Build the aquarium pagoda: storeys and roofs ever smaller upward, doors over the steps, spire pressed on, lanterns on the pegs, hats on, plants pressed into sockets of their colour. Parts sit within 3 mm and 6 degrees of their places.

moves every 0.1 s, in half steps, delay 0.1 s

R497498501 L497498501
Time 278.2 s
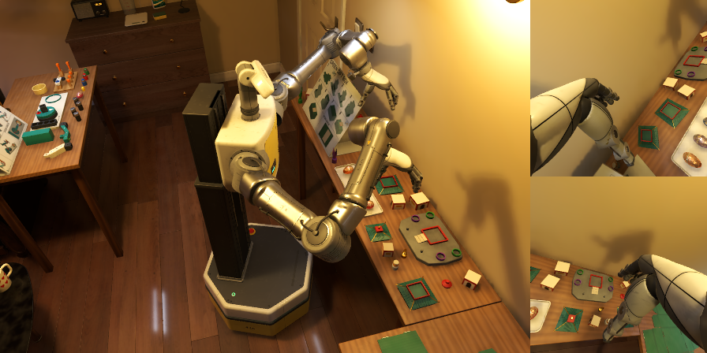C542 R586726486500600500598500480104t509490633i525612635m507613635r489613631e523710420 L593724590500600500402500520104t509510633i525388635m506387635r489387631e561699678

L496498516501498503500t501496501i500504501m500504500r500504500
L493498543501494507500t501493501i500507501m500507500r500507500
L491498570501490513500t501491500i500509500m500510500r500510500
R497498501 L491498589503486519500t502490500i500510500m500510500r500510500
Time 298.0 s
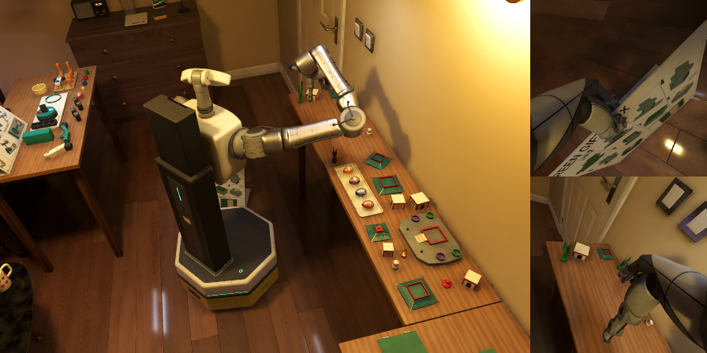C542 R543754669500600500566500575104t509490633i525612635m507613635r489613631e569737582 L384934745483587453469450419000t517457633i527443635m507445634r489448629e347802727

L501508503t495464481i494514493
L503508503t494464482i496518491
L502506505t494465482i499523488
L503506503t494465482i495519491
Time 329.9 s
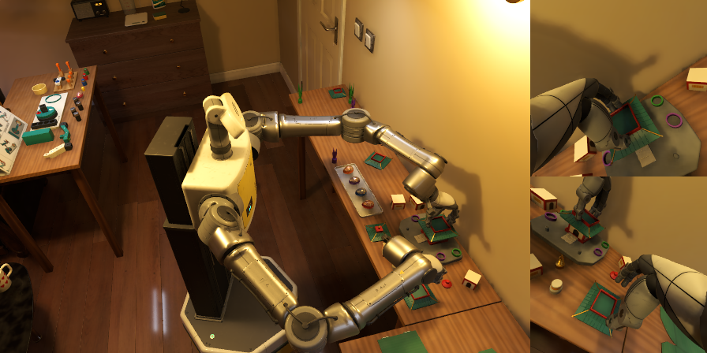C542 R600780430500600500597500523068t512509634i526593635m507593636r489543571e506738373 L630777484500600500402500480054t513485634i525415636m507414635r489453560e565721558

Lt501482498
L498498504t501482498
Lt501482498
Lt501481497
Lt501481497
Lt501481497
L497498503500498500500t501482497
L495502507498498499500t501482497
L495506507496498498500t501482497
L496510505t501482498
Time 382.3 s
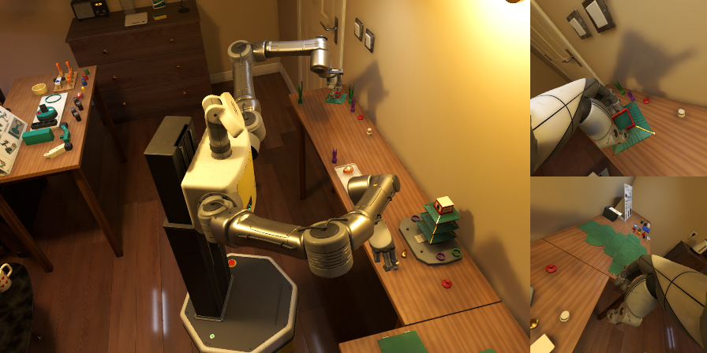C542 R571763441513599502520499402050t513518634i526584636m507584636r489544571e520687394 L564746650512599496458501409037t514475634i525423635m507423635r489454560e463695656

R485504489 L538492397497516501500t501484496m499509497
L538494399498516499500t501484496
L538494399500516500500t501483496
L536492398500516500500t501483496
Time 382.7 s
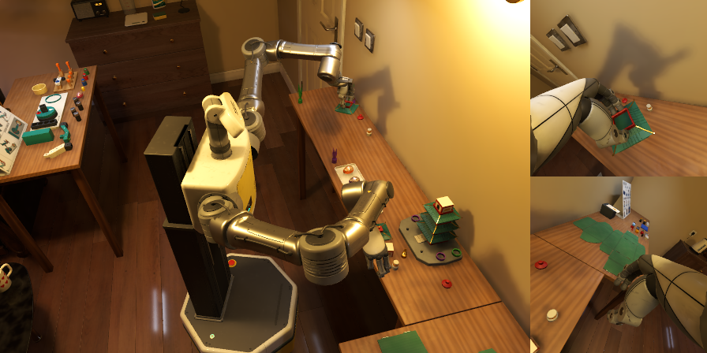C542 R567765438512599502520499402050t513518634i526584636m507584636r489544571e518688391 L572745628510599494447500415037t514476634i525423635m507423635r489454560e479693655

L537492396498518499500t501483496
L538492399498518499500t501483496e588488471
L538492399500516500500t501483496e591484464
L537492396500516500500t500483496
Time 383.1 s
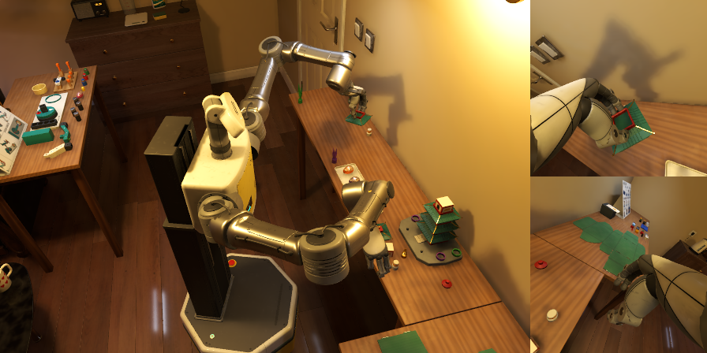C542 R567765438512599501520499402050t513518634i526584636m507584636r489544571e518688391 L581744606509599493437500423037t514476634i525423635m507423635r489454560e497691651

L537494396500516500500t500483496
L536492398498516499500t500483496
L538492399498516499500t500483496
L536492398500518500500t500483496
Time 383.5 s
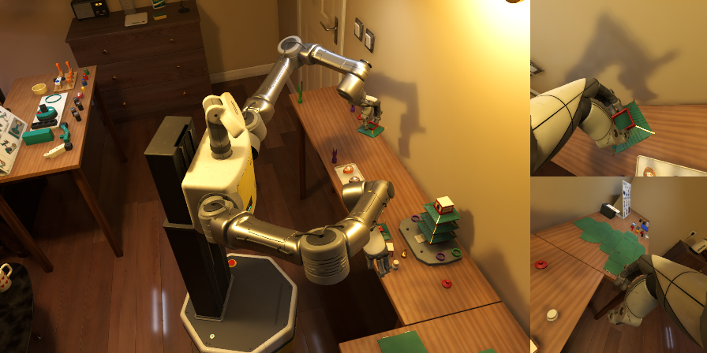C542 R567765438512599501520499402050t513518634i526584636m507584636r489544571e518688391 L590742584508599492428500431037t514476634i525423635m507423635r489454560e516688641

L536492398501518498500t500483496
L536492398499516497500t500483496e570490431
L536492398498516499500t500483496
L538492399498518499500t500483496
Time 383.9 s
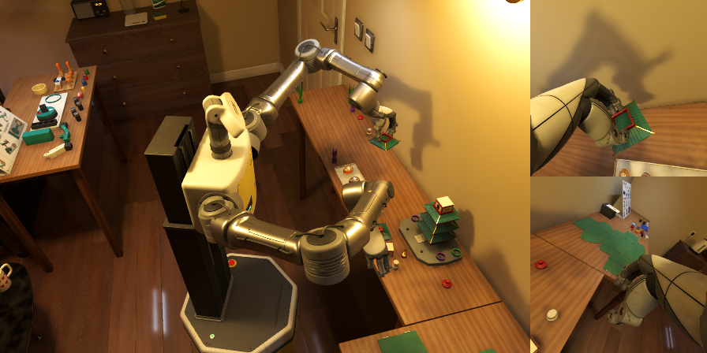C542 R567765438512599501520499402050t513518634i526584636m507584636r489544571e518688391 L598741562507599491420500440037t514476634i525423635m507423635r489454560e533687628

L538494399499518497500t500484496
L538492399499516497500t500484496
L538492399499516497500t500483496
L538492399499516497500t500483496
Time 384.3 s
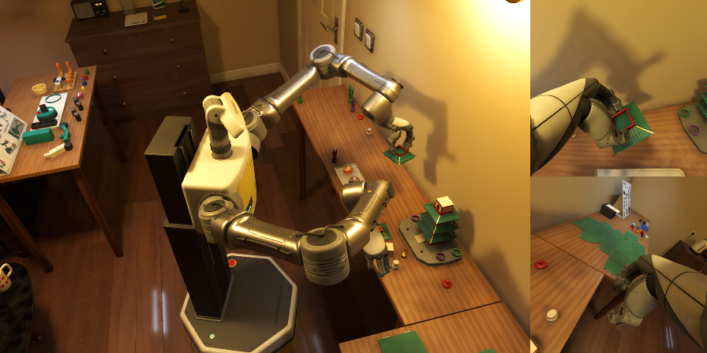C542 R567765438512599501520499402050t513518634i526584636m507584636r489544571e518688391 L607740540505599490413500451037t514476634i525423635m507423635r489454560e545686612

L538492399498516499500t500483496
L536492398498516499500t500483496
L537492401499516497500t500483496
L537492401499516497500t500483496
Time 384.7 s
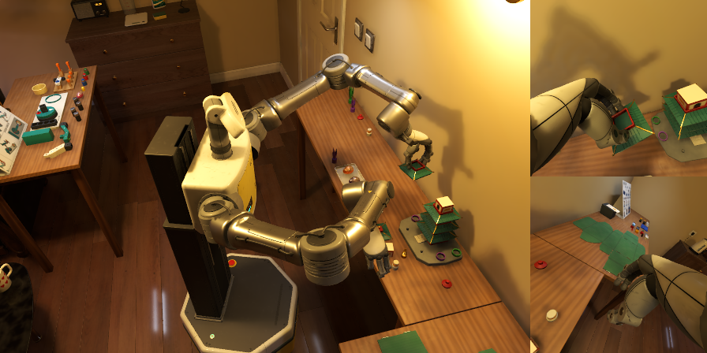C542 R567765438512599501520499402050t513518634i526584636m507584636r489544571e518687391 L616739517503599489408499461037t514476634i525423635m507423635r489454560e555687593

L537492401499518497500t500484496
L537494405499516497500t500484496
L535494411499514497500t500483496
L528502427499512497500t500483496
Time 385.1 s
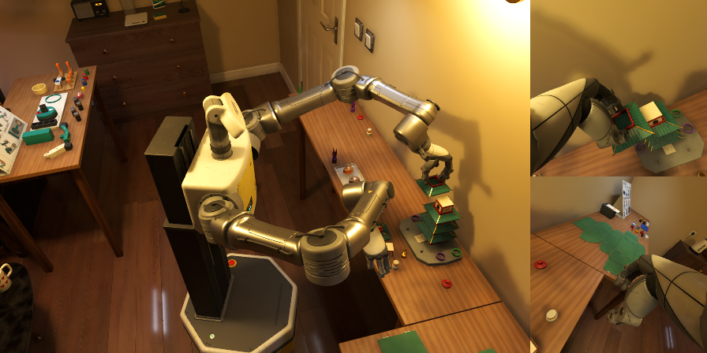C542 R567765438512599502520499402050t513518634i526584636m507584636r489544571e518687391 L624738496502599489404499473037t514476634i525423635m507423635r489454560e560689573

L517516453497508497500t499484496
L509520478497504497500t499484496
L504510495t499484496
Lt499483497
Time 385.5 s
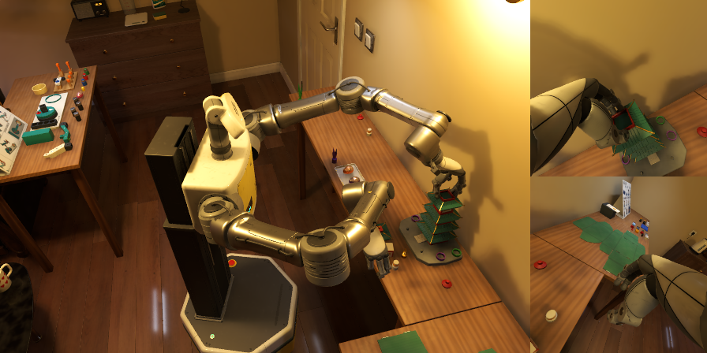C542 R567765438512599502520499402050t513518634i526584636m507584636r489544571e518687391 L629741483502599489402499480037t514476634i525423635m507423635r489454560e561693562

Lt499483497
L498498504t499483496
Lt499483496
Lt499483496
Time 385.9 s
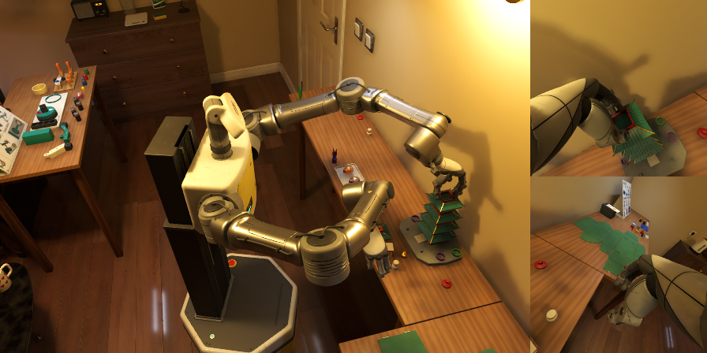C542 R567765438512599502520499402050t513518634i526584636m507584636r489544571e518687391 L629742484502599489402500480037t514476634i525423635m507423635r489454560e561693562

Lt499483496
Lt499483496
R500498504 Lt499483496
R502498505 Lt499483496
Lt499483496
Lt499483496
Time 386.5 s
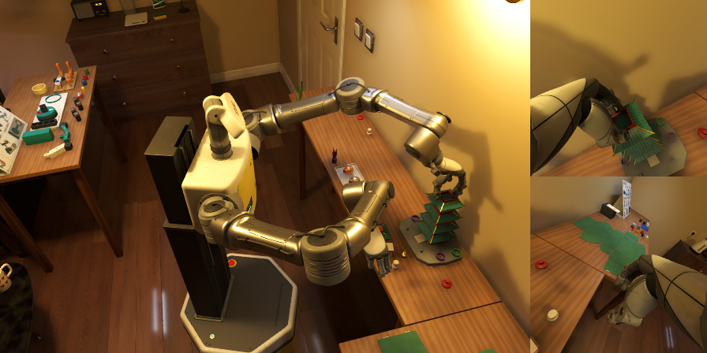C542 R567765438512599502520499402050t513518634i526584636m507584636r489544571e518688392 L629742484502599488402500480037t514476634i525423635m507423635r489454560e561693562

Lt499483496
Lt499483496
L499498502503500499500t499483496
L500498504504500500500t499483496
L500502504504500500500t499483496
L499508502t499483496
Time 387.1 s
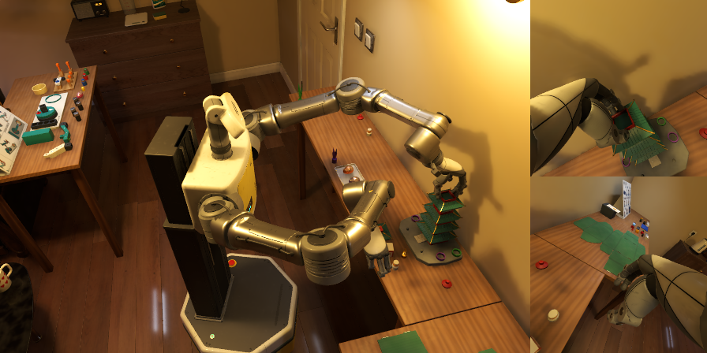C542 R567765438512599502520499402050t513518634i526584636m507584636r489544571e518688392 L629742484503599490402500480037t514476634i525423635m507423635r489454560e561693562

L497512501t499483496
L498510504t499483496
Lt498483496
L498500504t498483496
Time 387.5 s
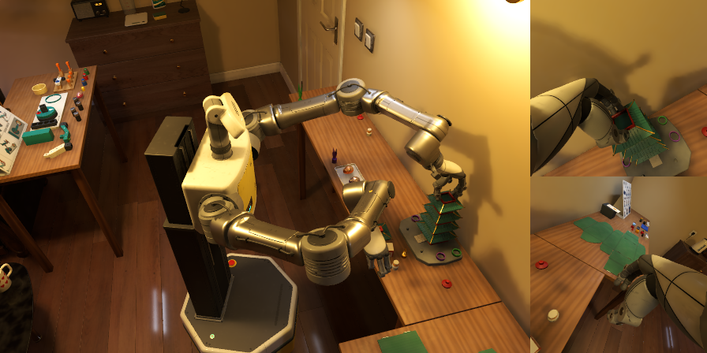C542 R567765438512599502520499402050t513518634i526584636m507584636r489544571e518688392 L630744484503600491402501480037t514476634i525423635m507423635r489454560e562694562

Lt498483496
Lt498483496
Rt500501500i500499500m500499500 L497498501t498484497i500508499m500508498
Rt500502500 Lt499492499i500504500m500504499
Rt500507499i500496499m500496499r500500499 Lt500500499i499500500m499500500
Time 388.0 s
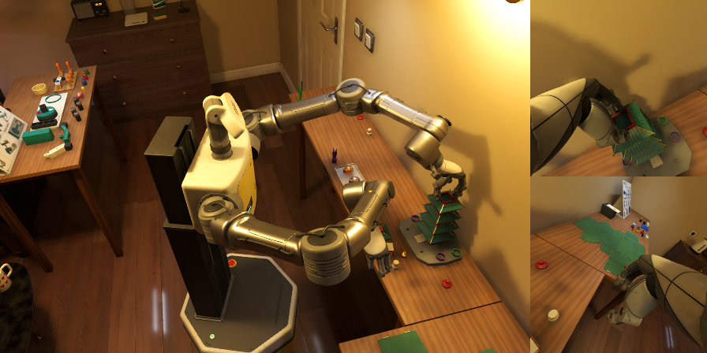C542 R567765438512599502520499402050t513518634i526584636m507584636r489544571e518688392 L630744485503600491402501480037t514476634i526423635m507423635r489454560e562694562

Rt500501500i500498500m500498500r500500501 Lt500500499i499499500m500499500
Rm500499500r500500501 Lt500500499m500499500
Rt500498500 Lt500500501i500499500m500499500
Lt500501501i500498500m500498500
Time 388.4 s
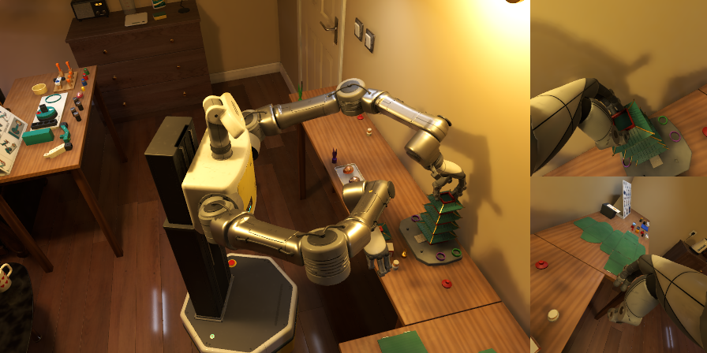C542 R567765438512599502520499402045t514520634i526582636m507582636r489544572e518688392 L630744485503600491402501480040t514478634i525422636m507421635r489454560e562694562

Lt499505500i500495500m500495500r500500501
Li501495500m500495500r500502505
Lr500503507
Lt500501500r500502507
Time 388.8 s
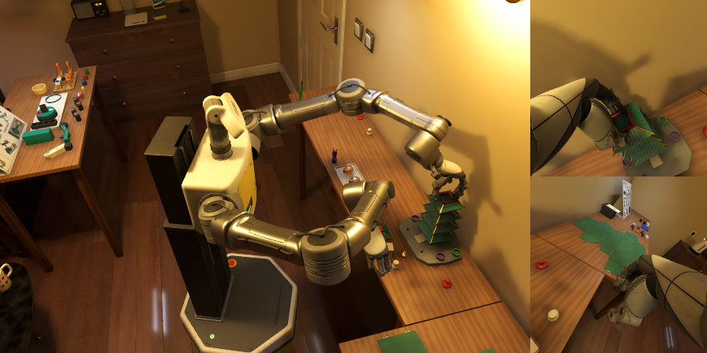C542 R567765438512599502520499402045t514520634i526582636m507582636r489544572e518688392 L630744485503600491402501480050t513482634i525417636m507416635r489455563e562694562

L497486503r500501506
L496468505r500500504
L490456518
L483454536502502501500
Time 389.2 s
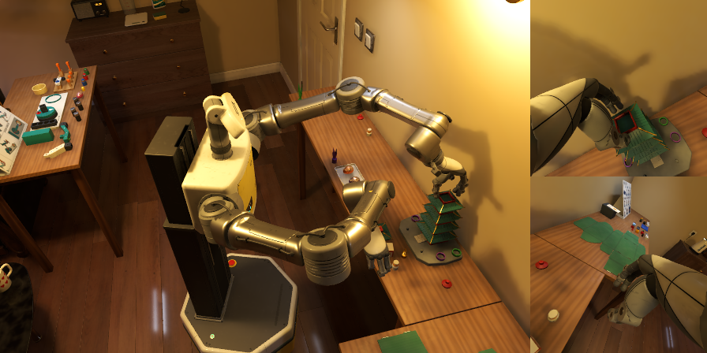C542 R567765438512599502520499402045t514520634i526582636m507582636r489544572e518688392 L629740485503600491402501480051t513483634i526416636m507416635r489457571e561692562

L478458554
L474466563502502501500
L472472566504504502500
L471474566504504502500
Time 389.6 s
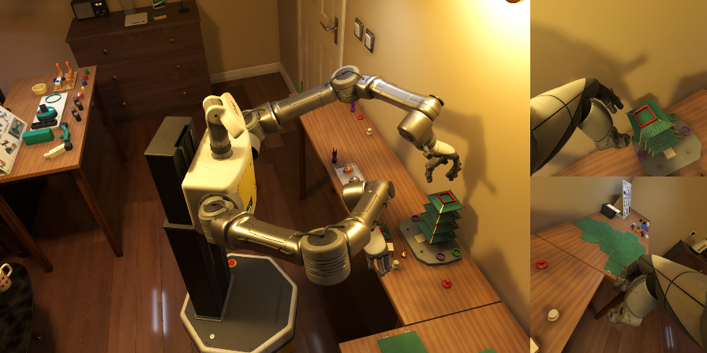C542 R567765438512599502520499402045t514520634i526582636m507582636r489544572e518688392 L625732497503600492402501481051t513483634i526416636m507416635r489457571e559687572

R505504515497504501500 L471474566504504502500
R517510537495508502500e541492558 L472474566
R531516561491514505500e560486596 L472474568503502503500
R539518577489518506500e567490621 L472474568503502503500
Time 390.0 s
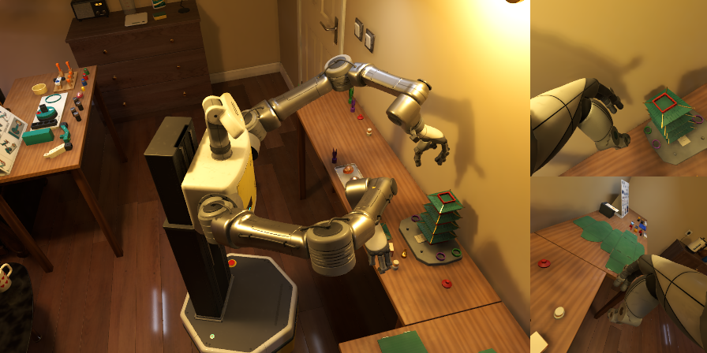C542 R570767443511599499516497401045t514520634i526582636m507582636r489544572e522687397 L619727510502600495401501484051t513483634i526416636m507416635r489457571e555684587

R543522585487522505500e566498638 L472474566504504502500
R546524588487522505500e559508646 L471474566504504502500
R545524584488522508500e546516645 L471474566504502502500
R542522576491520507500e533520639 L471472564504502502500
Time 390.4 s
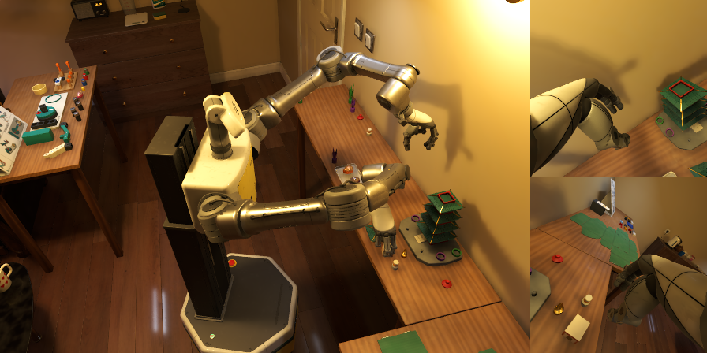C542 R580772461504599488500488401045t514520634i526582636m507582636r489544572e536686426 L613722525502600497401501486051t513483634i526416636m507416635r489457571e549681600

R532526559494514504500e523530607 L470472561504504502500
R518532536497508501500 L470474561504504502500
R507528514500504500500 L473476556504502502500
L476478546503502503500
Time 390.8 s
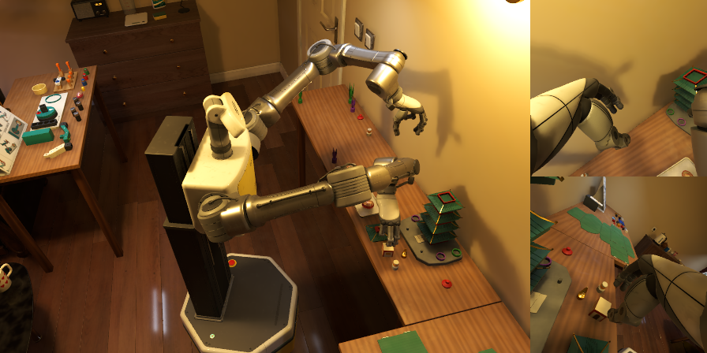C542 R586778472498598483490483402045t514520634i526582636m507582636r489544572e541691448 L607717539501600499401501488051t513483634i526416636m507416635r489457571e542680612

L483484530
L491492511502500501500
hold
R499500497500500500500 L499500497
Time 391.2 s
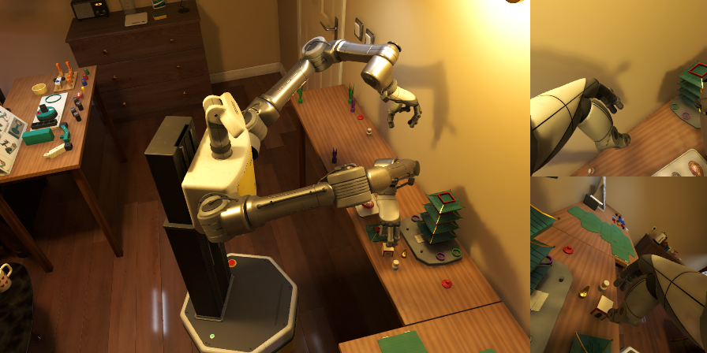C542 R586779473499599483490483402045t514520634i526582636m507582636r489544572e541693449 L604714545500600500401500489051t513483634i526416636m507416635r489457571e538680618

hold
hold
hold
R496498498 L497496497
R495498496 L496496494
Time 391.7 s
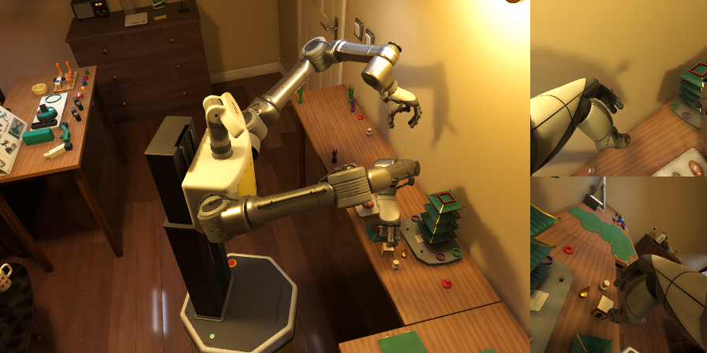C542 R586779472498599483490483402045t514520634i526582636m507582636r489544572e541693449 L605715545500600500401500489051t513483634i526416636m507416635r489457571e538680618

Le502494494
L497498497
hold
hold
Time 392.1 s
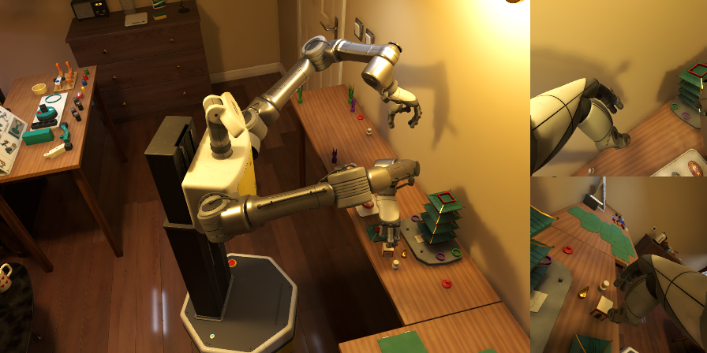C542 R586779472498599483490483402045t514520634i526582636m507582636r489544572e541693449 L605714545500600500401500489051t513483634i526416636m507416635r489457571e537679617

R497516497
R499532493
R499544493
R498544495
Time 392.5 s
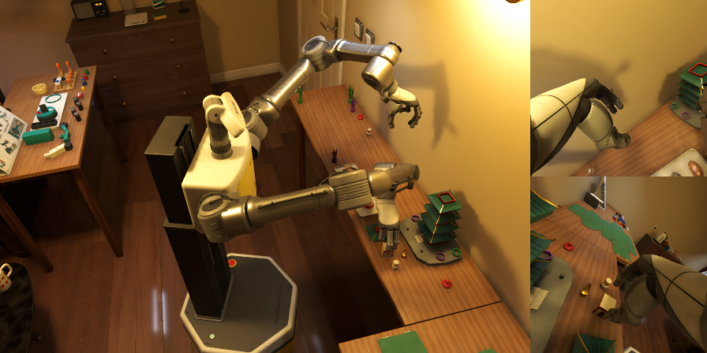C542 R586784471498599483490483402045t514520634i526582636m507582636r489544572e542695449 L605714545500600500401500489051t513483634i526416636m507416635r489457571e537679617

R497538497
R498528499
R498514499
hold
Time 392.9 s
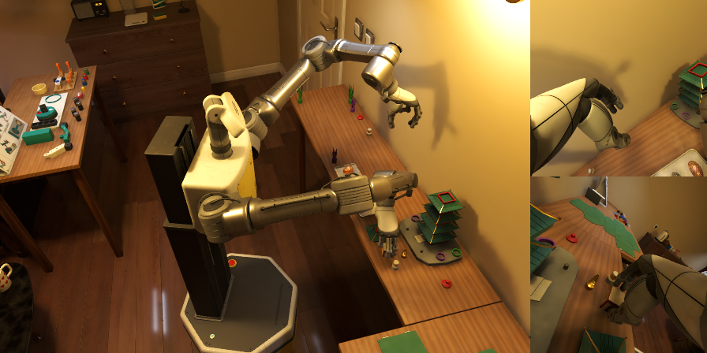C542 R586792471498598483490483402045t514520634i526582636m507582636r489544572e543701450 L605714545500600500401500489051t513483634i526416636m507416635r489457571e537679617

hold
R496498498
Rt500501500i500498500m500498500
Rt501505501i500494500m500494500
Rt501508501
Rt501506500i500494500m500495500
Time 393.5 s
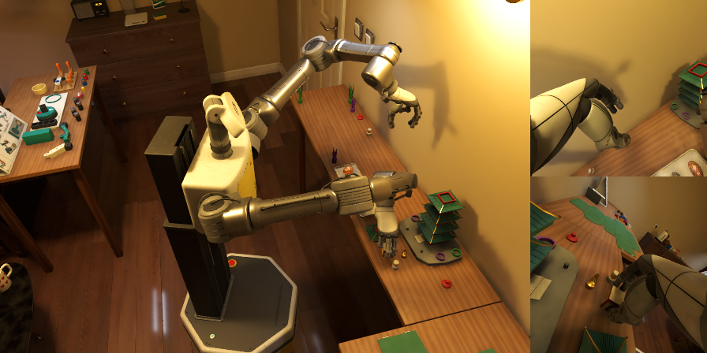C542 R586792471498599483490483402041t514521634i526579636m507579636r489544572e543701450 L605714545500600500401500489051t513483634i526416636m507416635r489457571e537679617

Rt501505500i500494500m500495500
Rt500504499i500498499m500498499r500500499
Rt501512497i499496498m500496498r500500497
Rt502520495i499493498m500493497
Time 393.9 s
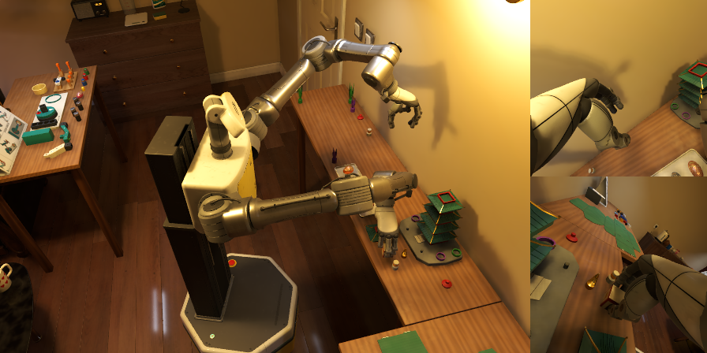C542 R586792471498599483490483402032t514526635i526574636m507574636r489544572e543701450 L605714545500600500401500489051t513483634i526416636m507416635r489457571e537679617

R498496499t502520494i499491498m500491497r500500497
R500478500t501520495i499490498m500490497r500500497
R503458499500496500500t501519495i499489498r500500497
R507446499500484500500t501519495r500500497
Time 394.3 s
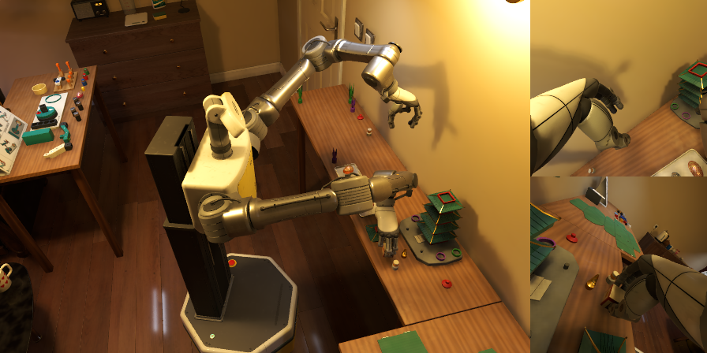C542 R586790471498598483490483402029t515529634i526574635m507574635r489544567e543700449 L605714545500600500401500489051t513483634i526416636m507416635r489457571e537679617

R514440497500474500500t501520494r500500497
R520442498500466500500t502520494r500501497
R522446498500464500500t502520494r500501497
R522446498500462500500t502520494
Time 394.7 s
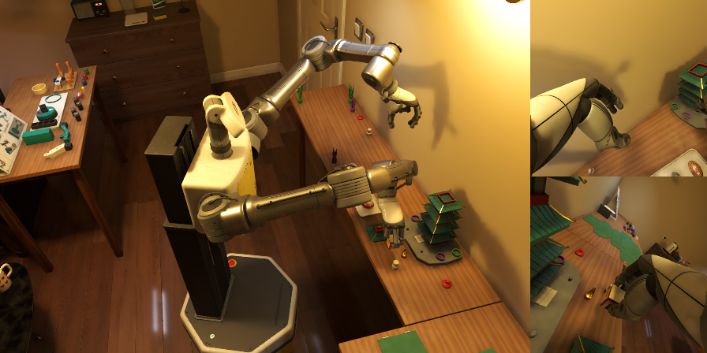C542 R590778471501598483508483402029t515528634i526573636m507574635r489544563e541690447 L605714545500600500401500489051t513483634i526416636m507416635r489457571e537679617

R522446498500462500500t502520494r500501498
R522446498501462498500t502520494
R522448498501462498500t502520494i498490497r500501499
R522448498500462500500t502520494
